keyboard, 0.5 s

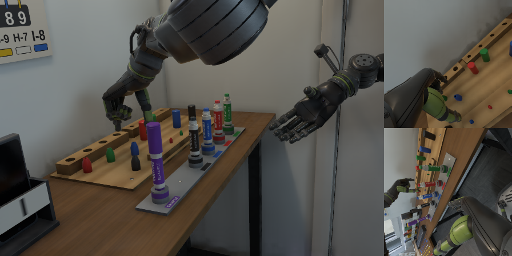R 199 212 743, -67 -8 -74, -49 79 37, 96, tips 15 -12 123, 21 106 124, 4 106 125, -13 107 122, -28 104 102. L -149 235 761, 0 100 0, 85 0 -53, 54, tips 15 2 125, 15 -91 126, 6 -44 75, -10 -41 66, -21 -39 60. Camera 1045, -2 30 95, 100 6 0

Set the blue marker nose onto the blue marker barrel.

L> d1 f16 w1 x30 thumb 0 -15 1 index 0 19 0
